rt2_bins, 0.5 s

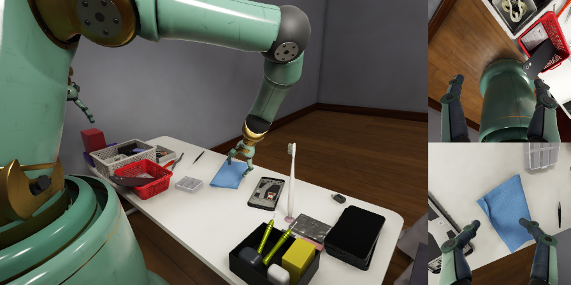R 355 -364 56, 23 34 -91, 62 67 41, 48, tips 0 -30 97, 0 29 97. L 354 82 232, 0 0 -100, 0 -100 0, 83, tips 0 50 96, 0 -49 97. Camera -278 -316 383, 93 2 -35, 0 -100 -6

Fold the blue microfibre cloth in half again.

0 142 131 129 115 149 63 108 128 128 128 128 128 128 128 128 128 128 128 128 0 128 128 128 128 128 128
